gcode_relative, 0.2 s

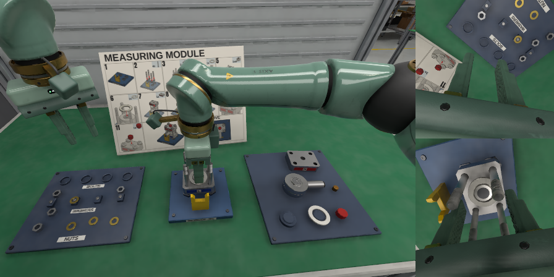R 479 22 75, 0 0 -100, 100 8 0, 53. L 480 255 183, 0 0 -100, -57 82 -1, 30. Base. Camera 183 0 433, 75 0 -67, 0 -100 0

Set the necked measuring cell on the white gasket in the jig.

T1 G91 G1 X-0.1 Y-1.4 Z29.9
